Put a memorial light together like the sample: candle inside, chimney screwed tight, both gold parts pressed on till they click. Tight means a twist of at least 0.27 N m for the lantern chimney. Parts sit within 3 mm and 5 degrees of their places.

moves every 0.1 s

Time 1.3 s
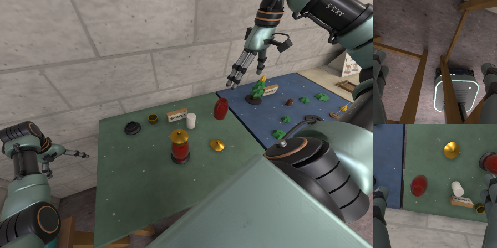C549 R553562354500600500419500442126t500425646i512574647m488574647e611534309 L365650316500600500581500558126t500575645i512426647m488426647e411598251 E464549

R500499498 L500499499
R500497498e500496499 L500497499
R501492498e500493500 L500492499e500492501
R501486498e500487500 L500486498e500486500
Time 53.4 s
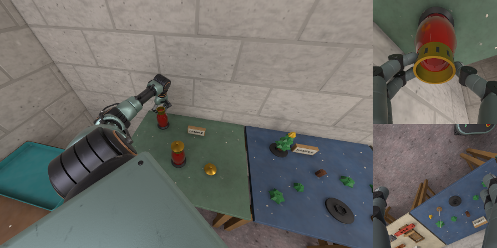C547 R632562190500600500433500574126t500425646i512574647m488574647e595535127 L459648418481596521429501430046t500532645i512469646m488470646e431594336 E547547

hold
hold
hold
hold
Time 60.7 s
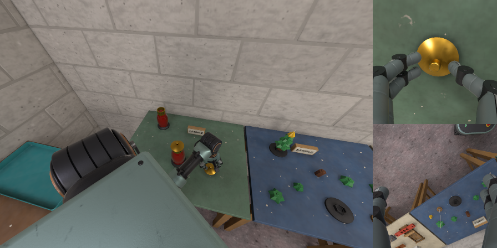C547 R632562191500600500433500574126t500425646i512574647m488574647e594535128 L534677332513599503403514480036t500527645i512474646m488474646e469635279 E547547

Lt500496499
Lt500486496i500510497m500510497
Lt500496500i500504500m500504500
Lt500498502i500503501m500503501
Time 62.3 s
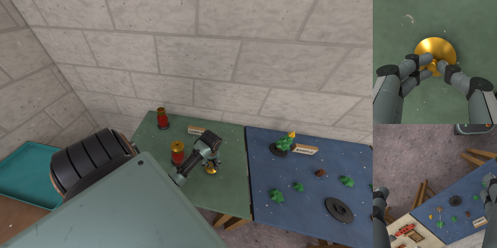C547 R632563191500600500433500574126t500425646i512574647m488574647e594535128 L534672334513599502402514484004t500510645i512489647m488490646e469635280 E547547

L486472519500508500500t500488495i500510496m500508497
L477472529500509500500m500509497
L472472538500510500500
L470473541499511500500t500487494i500511496m500510496
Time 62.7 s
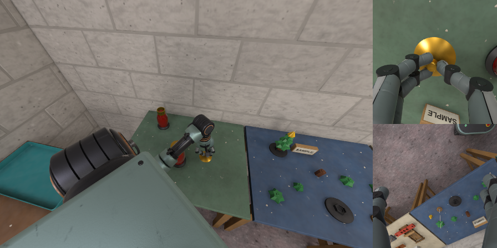C547 R632562191500600500433499574126t500425646i512574647m488574647e594535128 L525661346513599501401513498003t500510645i512489647m488490646e459632298 E547547

L470473543499511500500
L470474542500511500500
L470474542500511500500t500486494m500510496
L471474542500511500500t500486493i500511495
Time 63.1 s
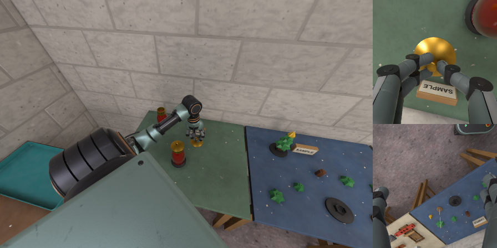C547 R632562191500600500433500574126t500425646i512574647m488574647e594535127 L515652362513599499402513512003t500510645i512490647m488490646e445618320 E547547

L471475542500511499500m500511495
L470476540500510499500t500486493i500512495
L469477540500510500500
L468476541501511500500t500485493
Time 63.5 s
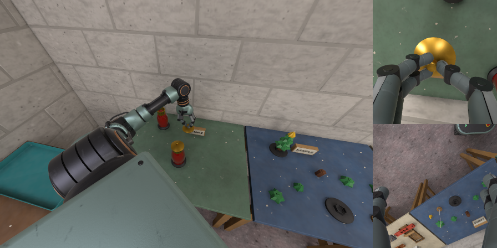C547 R632562191500600500433500574126t500425646i512574647m488574647e595535127 L501641381513599496405514528003t500510645i512490646m488490646e435603332 E547547

L466477541501512500500i500512495m500512495
L464479540501511500500
L463483539500511500500
L461488538500512500500
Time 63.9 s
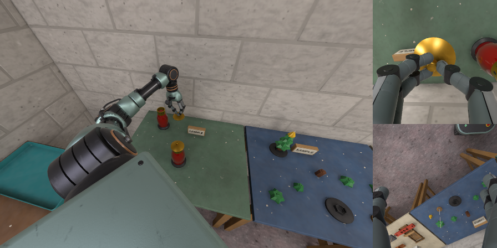C547 R632562191500600500433500574126t500425646i512574647m488574647e595535127 L486633398513599494411514543003t500510645i512490646m488490646e433592339 E547547

L459493536501512501500
L457498533501511501500
L456502529501511501500
L458505525501510500500
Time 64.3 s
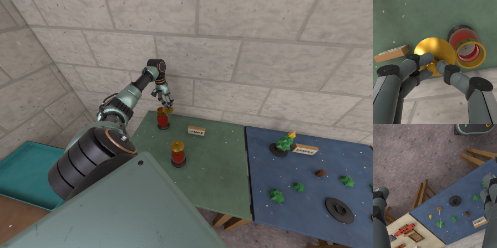C547 R632562190500600500433500574126t500425646i512574647m488574647e595535127 L469633412512599492419514557002t500510645i512490646m488490646e435587342 E547547

L464506521501508500500
L476504514501506501500
L486503508501504501500
L490502505501502501500
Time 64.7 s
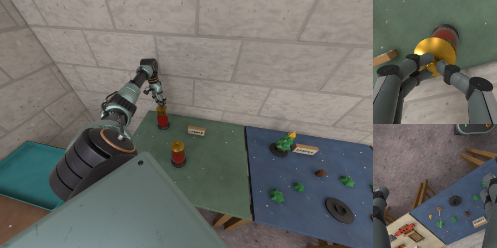C547 R632562190500600500433500574126t500425646i512574647m488574647e595535127 L460635418511599492424514563002t500510645i512490646m488490646e438585344 E547547

L493501503
L496500501
hold
L500499499500501500500
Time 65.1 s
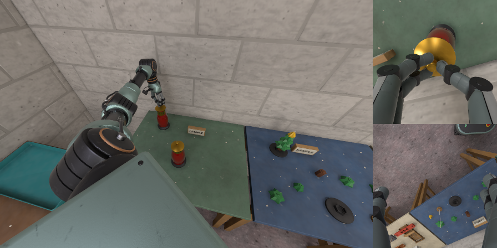C547 R632562190500600500433500574126t500425646i512574647m488574647e595535127 L458635419511599492424513564002t500510645i512490646m488490646e439584345 E547547

hold
hold
L500500500500500501500
L500501501
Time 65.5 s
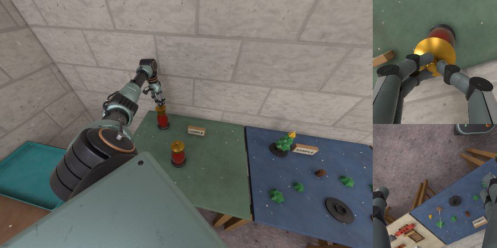C547 R632562190500600500433500574126t500425646i512574647m488574647e595535127 L458636419510599492425513564002t500510645i512490646m488490646e440584345 E547547

L500502501501500501500
L499502501
L499503500
L499504499
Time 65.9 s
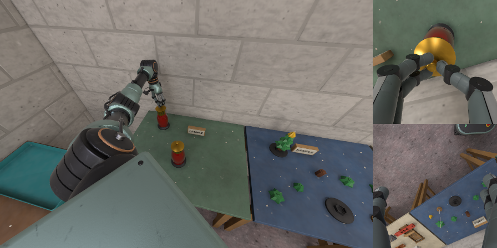C547 R632562190500600500433500574126t500425646i512574647m488574647e595535127 L458637420509599492424512564002t500510645i512490646m488490646e441585346 E547547

L500505498
L500506498
L500505499
L500505500
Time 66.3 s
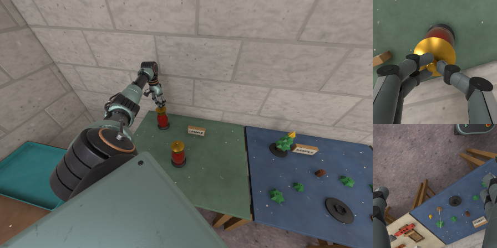C547 R632562191500600500433500574126t500425646i512574647m488574647e595535127 L458639420509599493424512564002t500510645i512490646m488490646e441585345 E547547

L500506500
L500506500
L500504501
L500501501
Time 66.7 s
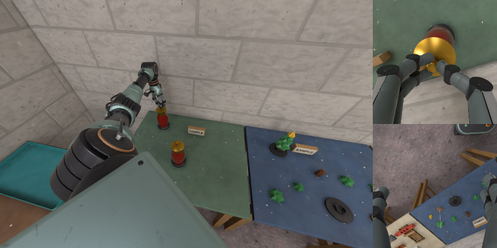C547 R632563191500600501433500574126t500425646i512574647m488574647e595535128 L458639420509599493424512564002t500510645i512490646m488490646e442585346 E547547

L500498501
L499495500
L499494499
L499494498
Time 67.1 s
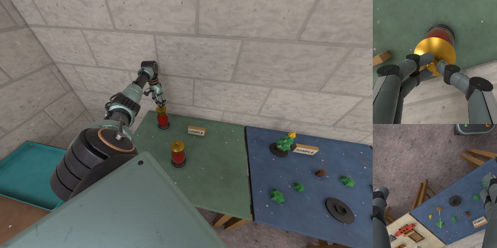C547 R632562190500600500433500574126t500425646i512574647m488574647e595534127 L459638419509599492424512564003t500510645i512490646m488490646e442585345 E547547

L499494498
L499495498500500500500
hold
hold
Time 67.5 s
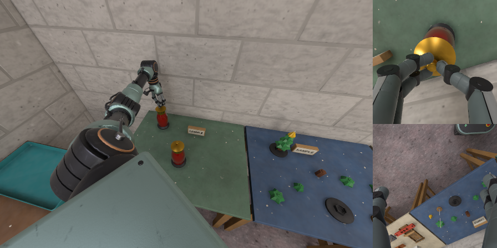C547 R632562190500600500433500574126t500425646i512574647m488574647e595535127 L458638420509599492424512564003t500510645i512490646m488490646e442585346 E547547

hold
hold
hold
L500500498
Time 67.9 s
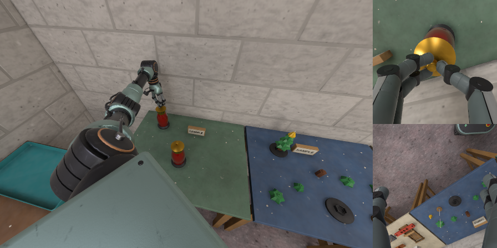C547 R632562190500600500433500574126t500425646i512574647m488574647e595535127 L458638420509599492424512564003t500510645i512490646m488490646e442585345 E547547

L500502498
L499503498
L499501499
hold
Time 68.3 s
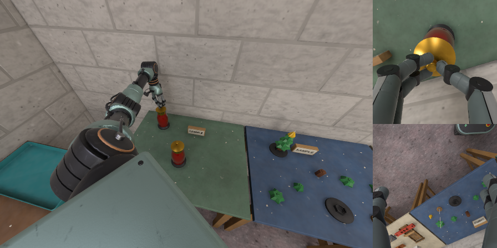C547 R632562191500600500433500574126t500425646i512574647m488574647e595535127 L458639420509599492424512564002t500510645i512490646m488490646e442585346 E547547

hold
hold
Lt500489495i500509496m500509496
L499499498t500496499i500503499m500503499
Lt500501500i500499500m500499500
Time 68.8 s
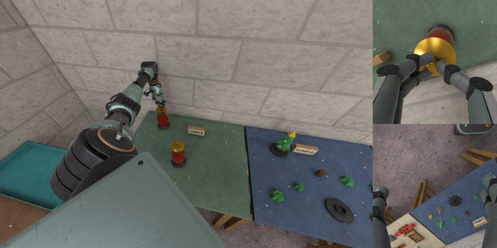C547 R632562191500600500433500574126t500425646i512574647m488574647e595535127 L458639420509599492424512564004t500510646i512490647m488489647e442585346 E547547

L499497499t500502500i500498500m500498500
L499489499t500503500i500497500m500497500
L502481498t500504500i500496500m500496500
L511474495t500512500i500488500m500488500
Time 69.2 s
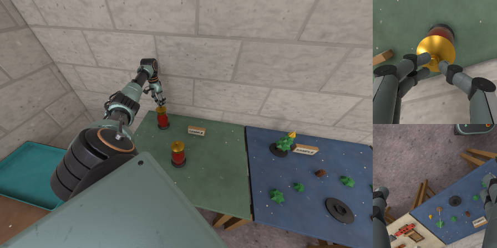C547 R632562190500600500433500574126t500425646i512574647m488574647e595535127 L459635420509599492424512564010t500513646i512487647m488486647e441584346 E547547

L523473491t500520500i500481500m500481500
L535477488t500525500i500476500m500476500
L543484486t500527500i500473500m500473500
L544488486t500521500i500479500m500479500
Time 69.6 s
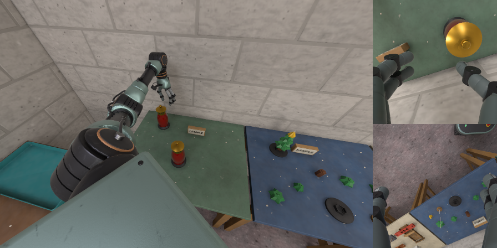C547 R632562191500600500433500574126t500425646i512574647m488574647e595535127 L472627416509599493424512564059t500539646i512463647m488462647e444586346 E547547

L538489487
L525491491t500506499i500494499
L515495494
L506497497
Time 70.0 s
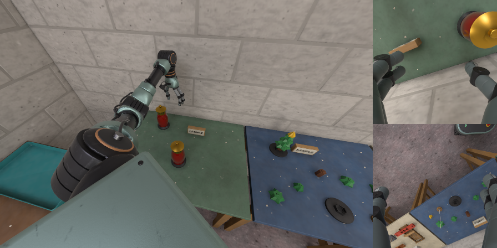C547 R632562190500600500433500574126t500425646i512574647m488574647e594535127 L484623412509599492424512564085t500552645i512450647m488450647e449588346 E547547

hold
hold
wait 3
L499499498
hold
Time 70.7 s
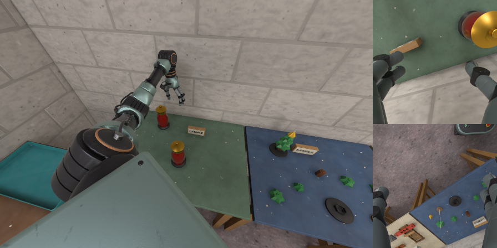C547 R632562190500600500433500574126t500425646i512574647m488574647e594535127 L484623412509599492424512564085t500552645i512450646m488450647e450588346 E547547

hold
hold
hold
hold
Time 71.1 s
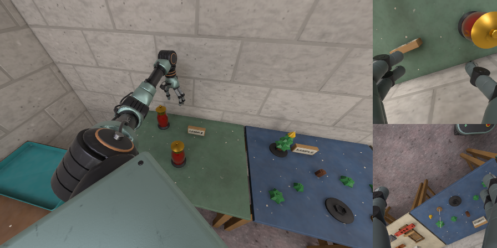C547 R632562190500600500433500574126t500425646i512574647m488574647e595535127 L484623412509599492424512564085t500552645i512450646m488450647e450589346 E547547

hold
hold
hold
hold
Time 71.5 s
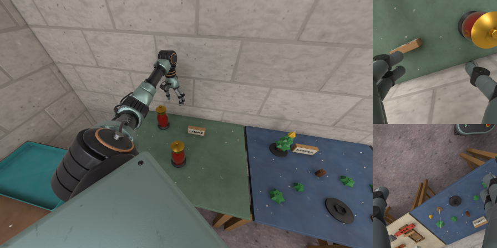C547 R632562190500600500433500574126t500425646i512574647m488574647e594535127 L484623412509599492424512564085t500552645i512450646m488450647e450589346 E547547

done
